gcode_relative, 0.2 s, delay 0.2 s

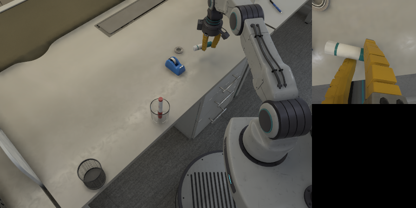R 149 -578 66, 0 -1 -100, -63 -78 1, 33. Camera 404 344 940, 0 -56 -83, -100 1 0

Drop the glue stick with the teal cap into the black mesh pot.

G91 G1 X24.3 Y14.6 Z28.5 A-3.2 B0.0 C7.4 S23.2
